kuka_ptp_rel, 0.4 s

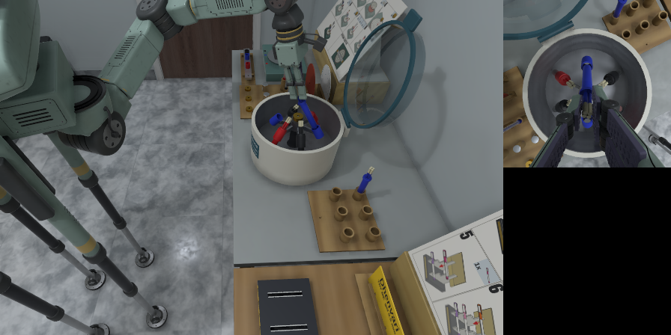R joints -51 109 72 95 69 89 -2, 758 -50 250, 20 -21 -96, -73 -68 0, 13. Torso joints 608. Base. Camera 373 -624 732, 25 59 -77, 92 -38 1

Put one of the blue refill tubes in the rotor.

PTP_REL {A1 3.85, A2 -1.87, A3 4.45, A4 -0.93, A5 3.27, A6 -2.92, A7 -0.89}
GRIP(7.5)
